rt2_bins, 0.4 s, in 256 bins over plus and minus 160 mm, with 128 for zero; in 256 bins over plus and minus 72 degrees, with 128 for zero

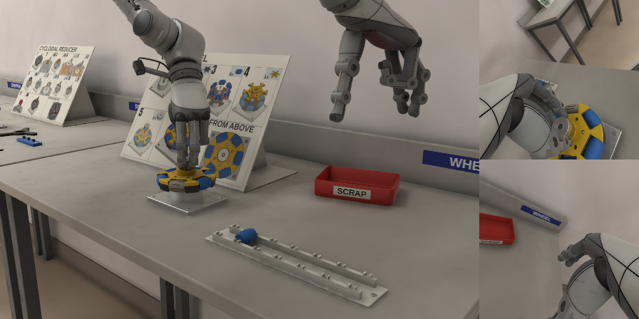R 651 -172 1016, 0 0 -100, 100 0 0, 104, tips 9 -10 133, 26 112 135, 7 113 135, -11 43 71. L 490 151 885, 0 1 -100, 13 99 1, 22, tips 16 -32 134, 26 -70 135, 7 -70 135, -11 -47 60. Camera 244 -661 1114, 39 88 -26, 91 -40 0

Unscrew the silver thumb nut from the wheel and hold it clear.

0 129 129 128 128 128 128 0 128 128 128 128 128 128 128 128 128 128 128 128 127 127 127 128 129 171 238 126 131 130 128 126 129 128 128 129 128 128 128
